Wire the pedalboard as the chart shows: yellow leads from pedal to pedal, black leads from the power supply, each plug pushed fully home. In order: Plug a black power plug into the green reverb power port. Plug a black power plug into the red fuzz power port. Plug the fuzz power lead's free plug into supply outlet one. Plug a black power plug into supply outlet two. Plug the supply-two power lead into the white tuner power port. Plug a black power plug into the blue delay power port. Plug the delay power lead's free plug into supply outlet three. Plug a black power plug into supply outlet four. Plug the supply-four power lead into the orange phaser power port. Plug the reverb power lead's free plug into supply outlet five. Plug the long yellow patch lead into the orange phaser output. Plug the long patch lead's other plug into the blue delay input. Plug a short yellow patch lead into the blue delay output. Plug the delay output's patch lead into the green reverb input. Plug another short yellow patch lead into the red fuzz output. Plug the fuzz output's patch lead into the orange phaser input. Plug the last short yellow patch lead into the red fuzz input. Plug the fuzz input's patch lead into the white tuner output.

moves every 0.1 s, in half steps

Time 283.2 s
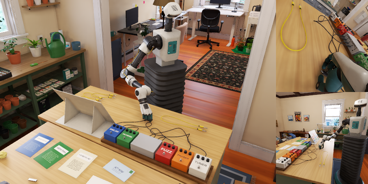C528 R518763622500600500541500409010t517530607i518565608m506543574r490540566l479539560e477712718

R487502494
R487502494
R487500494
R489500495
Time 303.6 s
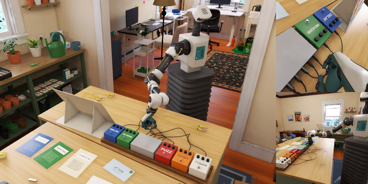C528 R523743568539589477417544534011t518529606i518565608m506543574r490540566l478539560e527695653

R587472503488464507500
R582474506489466507500
R578480513489466507500
R567486520488466507500
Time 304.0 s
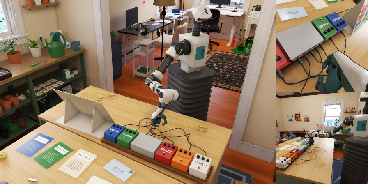C528 R541737569539590480409541507011t518529606i518565608m506543574r490540566l478539560e529700656

R556496529488466507500
R547502537488466507500
R543506544489466507500
R541508546489466509500
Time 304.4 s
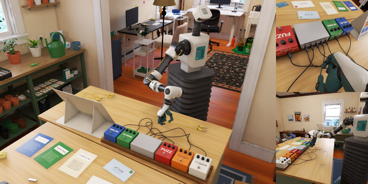C528 R550736575539590481408536485011t518529606i518565608m506543574r490540566l478539560e526702664

R539510543487466509500
R541510544488466507500
R539508543489466507500
R539508543489466507500
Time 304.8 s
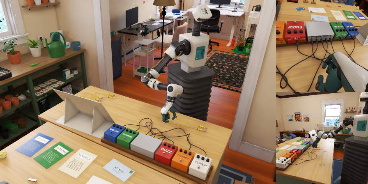C528 R558737585538591483413528459011t518529606i518565608m506543574r490540566l478539560e521702673

R539512543488466507500
R541512546488466507500
R541512546488466507500
R541510544489466509500
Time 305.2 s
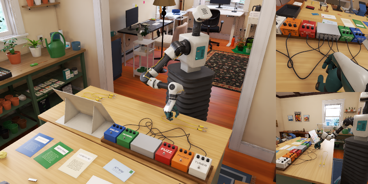C528 R565739594537591484424519438011t518529606i518565608m506543574r490540566l478539560e520704683

R542512542489466509500
R544510542487466509500
R543510544488466507500
R538508541489468507500
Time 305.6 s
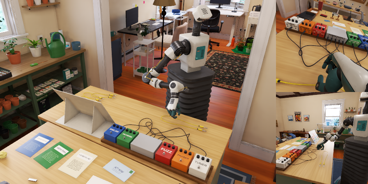C528 R572741602535592484440509421011t518529606i518565608m506543574r490540566l478539560e525710695

R535508538489470507500
R529508528492476506500
R521508519495484503500
R514506508498492501500
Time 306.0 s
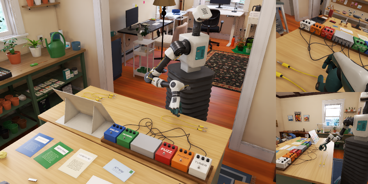C528 R577742608534593485454503411011t518529606i518565608m506543574r490540566l478539560e529713704

hold
R506502500
hold
hold
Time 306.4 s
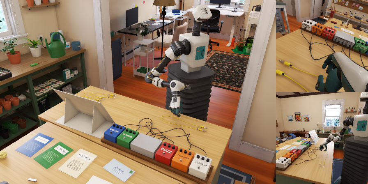C528 R578742609534593485455502411011t518529606i518565608m506543574r490540566l478539560e530714705

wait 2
R504504499
R505506497
hold
R505504497
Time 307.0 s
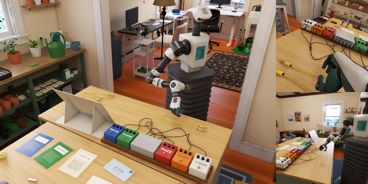C528 R578742609534593485455502411011t518529606i518565608m506543574r490540566l478539560e531714705

hold
R504502499
hold
B504503500
B514510500
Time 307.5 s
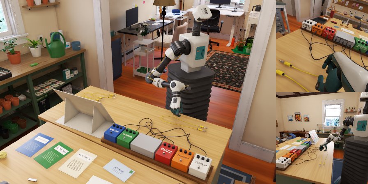C528 R578742609534593485455502411011t518529606i518565608m506543574r490540566l478539560e532715705

B527519500
B537526501
B542530501
B542530501
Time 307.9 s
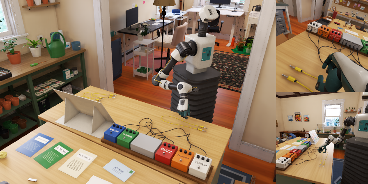C528 R593742600534593485455502411011t518529606i518565608m506543574r490540566l478539560e548716697

B536525500
B525518500
B512509500
hold
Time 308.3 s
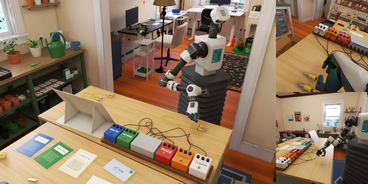C528 R606742593534593486455502411011t518529606i518565608m506543574r490540566l478539560e556714690

hold
hold
hold
hold
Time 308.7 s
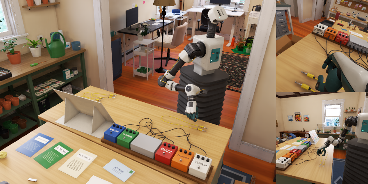C528 R604742594534593485455502411011t518529606i518565608m506543574r490540566l478539560e557715691

hold
hold
hold
R502502501
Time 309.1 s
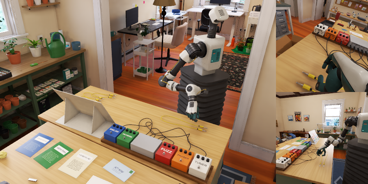C528 R605742594534593485455502411011t518529606i518565608m506543574r490540566l478539560e557715690

Rt500498503i499503505
Rt500488513i497514515
Rt501473518i496530517
Rt500465513i499533510
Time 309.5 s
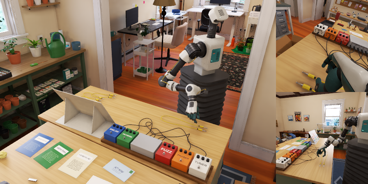C528 R605742594534593485455502411022t518522615i515575619m506543574r490540566l478539560e558715691

Rt500470504i501521502
Rt497484499i502511498
hold
Ri500503499
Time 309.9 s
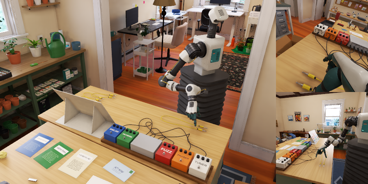C528 R605742594534593485455502411071t516488623i515605624m506543574r490540566l478539560e558715690

hold
hold
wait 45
R504504499t500504501i500496501
R505508497t500516501i500482502
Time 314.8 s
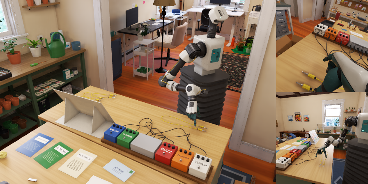C528 R605742594534593485455502411068t516490624i515603624m506543574r490540566l478539560e558715691

R507514496
R509518497t500513500i500487500
R511522497t500512500i500489500
R512524495t500514500i500488500
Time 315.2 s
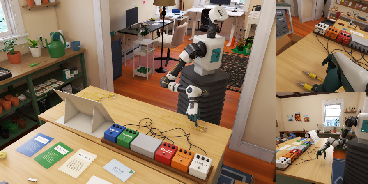C528 R606745593534593485455502411040t516509624i515583625m506543574r490540566l478539560e562717692

R510526495t500514500i500488500
R510526495t500511500i500488500
R509526497t500509500i500490500
R512524495t500508500i500495500
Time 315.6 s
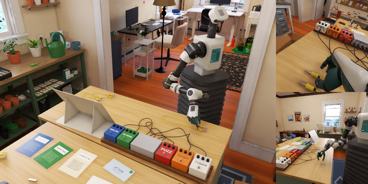C528 R607750592534593485455502411019t515523624i515569626m506543574r490540566l478539560e567720693

R510522495t500499500i500497500
R509520497t500504499i501492499m500500498r500500498l501501498
R507516498498500499500t500501500i500498500m499500500r500500499l501500500
R505512497t500506499i500495499m500500499r500500499l500500499
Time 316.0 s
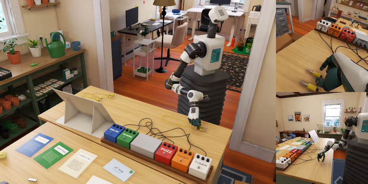C528 R609753592534593485455502411013t516526624i516564625m506543574r490540565l479539559e571722694

Rt499501500i499503500m500500501r500500501l500500501
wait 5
R502502501
hold
hold
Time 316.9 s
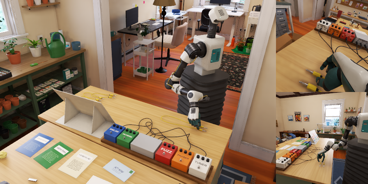C528 R608754591534593485455502411013t515527624i515567625m506543574r490540566l479539560e571722695

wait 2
R504506499
R505510497499500502500
R507512496
R509514497499500502500
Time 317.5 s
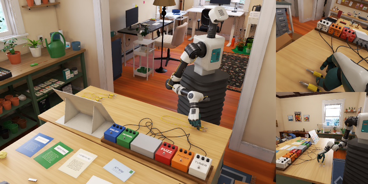C528 R609755591534593484455501411013t515527624i515567625m506543574r490540566l479539560e573722695

R509516498498500501500
R507516498
R507516498
R505512497
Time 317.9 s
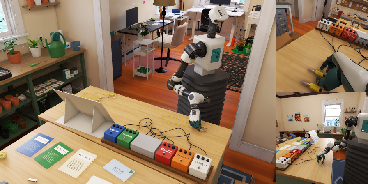C528 R610758591533593483455500411013t515527624i515567625m506543574r490540566l479539560e576723696

R504508499
hold
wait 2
Rt500504500i500496500
hold
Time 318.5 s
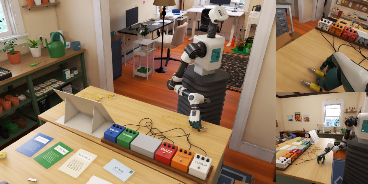C528 R610758591533593483455500411012t515528624i515566625m506543574r490540566l479539560e577724696

Ri500496500
Rt500503500i500495500
Rt500503500
Rt500503500i500495500
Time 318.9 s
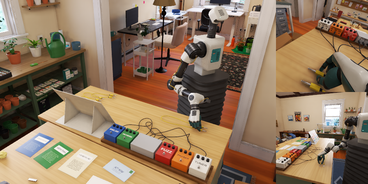C528 R610758591533593483455500411005t515532624i515560625m506543574r490540566l479539560e577724696

Rt500503500i501495500
Rt500504500i500498500
Rt501503499i501496498
Rt501507498i501493497m500500497r500500497l500500498
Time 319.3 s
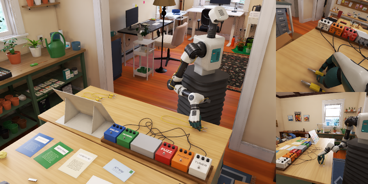C528 R610758591533593483455500411002t515534624i516559626m506543574r490540566l479539560e577724696

Ri502492497
Rt500508498i501492498m500500497r500500497l501500497
Rm500500497r500500497
Rt501508498m500500497r500500497l501501497
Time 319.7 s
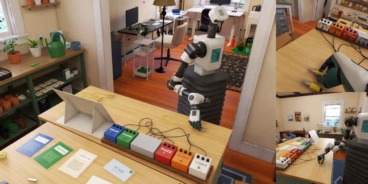C528 R610758591533593483455500411002t515534624i516557625m506544571r490540562l479539557e577724696

Rm500500497r500500497
Rt501510497i501491497m500500497r500500497l500500498
R502500501t501514495i502486495m500500497l500500498
R502496501t502515495m500500497r500501497l500500498
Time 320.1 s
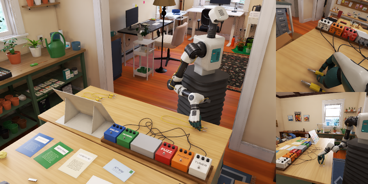C528 R610758591533593483455500411001t515534624i516557625m506544567r490540559l479540554e577724696

R502490499t502516495i503485494m500500497l500501498
R502484499t502515495m500500497
R502482499m500501498r499501499l500501499
R502482499
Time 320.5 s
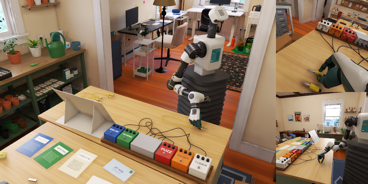C528 R610755591533593483455500411001t515535624i517557625m507544564r490541557l479541552e576723695

R502484499
R502484501r500501499l500501499
R502488501
R504492501
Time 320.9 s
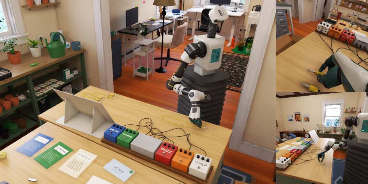C528 R610752591533593483455500411001t515535624i517557625m507545563r490542556l478542551e575723694

R504496499
hold
hold
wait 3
Rt503515495m500500499r500501500
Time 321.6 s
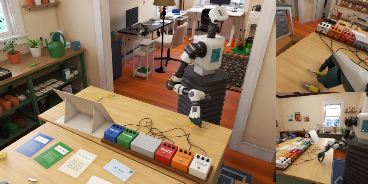C528 R610751591533593483455500411001t515535624i517557625m507545563r490542556l478542551e575723694

hold
hold
hold
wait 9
Rt503516495i501486495
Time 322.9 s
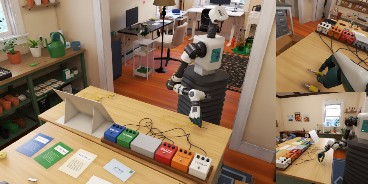C528 R610751591533593483455500411001t515535624i517557625m507545562r490543556l478542551e575723694

hold
hold
hold
R502512499
